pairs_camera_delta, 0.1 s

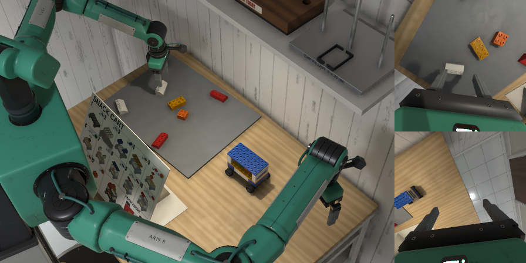R 315 186 1445, 6 63 77, 42 69 -59, 110. L -132 -206 2084, 6 63 77, -26 76 -60, 63. Base. Camera 1580, -6 -63 -78

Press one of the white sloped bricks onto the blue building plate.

R: position x=+0 y=+0 z=+0 rotation rx=+0.1 ry=+0.0 rz=+0.0 | L: position x=-15 y=-3 z=+26 rotation rx=+0.5 ry=-1.1 rz=-1.0 | base forward=+0 left=+0 turn_left=+0.0
